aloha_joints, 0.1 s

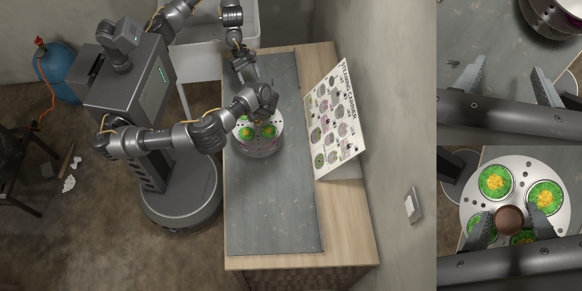R joints 109 -2 -112 76 -55 43 -138, 502 64 216, -30 29 -91, 69 72 0, 53. L joints 106 65 -114 140 -52 -16 -65, 426 277 161, 36 -34 -87, -69 -72 0, 68. Torso joints 731. Camera 744 -729 1506, -24 43 -87, 96 26 -14
[1.856, 1.141, -1.986, 2.447, -0.912, -0.288, -1.134, 0.62, 1.896, -0.032, -1.952, 1.334, -0.952, 0.755, -2.404, 0.48, 0.731]

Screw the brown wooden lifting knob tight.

[1.856, 1.140, -1.986, 2.447, -0.912, -0.288, -1.134, 0.62, 1.906, -0.043, -1.963, 1.332, -0.955, 0.757, -2.418, 0.47, 0.731]
